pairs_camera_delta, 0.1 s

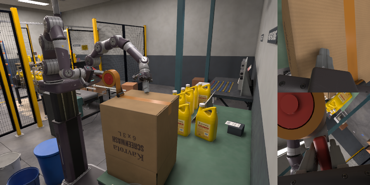R -249 -115 1086, 75 -2 66, -42 76 50, 29. L 52 -9 1069, 8 92 -38, -68 -23 -70, 0. Base. Camera 806, -3 -96 -29

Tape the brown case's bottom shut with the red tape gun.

R: position x=+0 y=+1 z=+0 rotation rx=+0.8 ry=-0.5 rz=+1.7 grip=-28 | L: position x=+0 y=+6 z=+2 rotation rx=+0.2 ry=+0.0 rz=+0.0
